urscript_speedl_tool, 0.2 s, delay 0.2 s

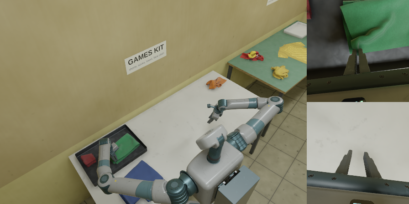R 384 1455 1257, -22 94 27, 38 -17 91, 38. L -398 1575 983, 10 99 10, 71 -14 69, 7. Base. Camera 1625, -4 70 72, 100 6 0

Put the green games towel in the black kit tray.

speedl(in_tool([0.000, 0.000, 0.000, 0.00, 0.00, 0.00]), a=5) # right
rq_move(180) # right
speedl(in_tool([0.000, 0.000, 0.000, 0.00, 0.00, 0.00]), a=5) # left
rq_move(246) # left
set_base([0.000, 0.000, 0.00])
